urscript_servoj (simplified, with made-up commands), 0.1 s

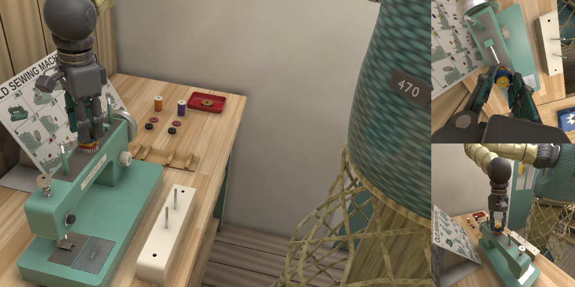R joints 116 78 44 124 83 70 34, 541 -428 245, 0 0 -100, -20 98 0, 35. Torso joints 823. Base. Camera 634 264 694, -41 -70 -58, -89 45 9
servoj([2.0245, 1.3567, 0.7640, 2.1721, 1.4420, 1.2230, 0.6006])
rq_move(175)
set_torso([0.823])
set_base([0.000, 0.000, 0.0000])

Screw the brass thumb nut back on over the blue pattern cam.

servoj([2.0387, 1.3512, 0.7458, 2.1716, 1.4432, 1.2168, 0.1840])
set_base([0.000, 0.000, 0.0002])
